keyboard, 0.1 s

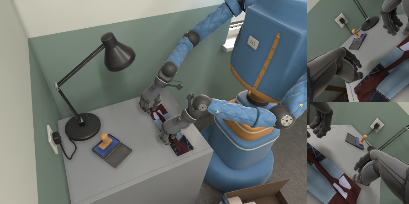R -9 762 735, -4 100 -3, -83 -5 -56, 13, tips 17 30 124, 25 59 125, 6 60 125, -14 60 121. L 74 762 570, -5 100 -1, 96 5 28, 12, tips 17 -32 124, 25 -61 124, 6 -60 125, -14 -61 121. Camera 824, 0 69 72, 100 -1 0

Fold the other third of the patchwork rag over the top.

R> a1 f9 s1 x6 thumb 0 1 0 L> a1 f9 x7 thumb 0 -2 0
